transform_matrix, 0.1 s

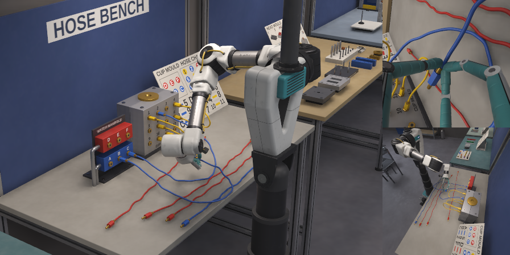R 429 -183 73, 21 -79 -58, 12 60 -79, 1, tips 0 -12 198, -1 1 197, -6 3 196. Base. Camera -831 1565 1159, 54 -74 -40, -80 -60 0
matrix: -0.970 0.120 0.209 0.429 -0.096 0.605 -0.791 -0.183 -0.221 -0.787 -0.575 0.073; gripper: 0.001; thumb: 0.000 -0.012 0.198; index: -0.001 0.001 0.197; middle: -0.006 0.003 0.196
base: 0.000 0.000 0.000

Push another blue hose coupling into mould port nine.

matrix: -0.962 0.015 0.273 0.506 -0.218 0.560 -0.799 -0.182 -0.165 -0.829 -0.535 0.069; gripper: 0.074; thumb: 0.000 0.029 0.176; index: -0.049 -0.028 0.159; middle: 0.040 -0.023 0.164
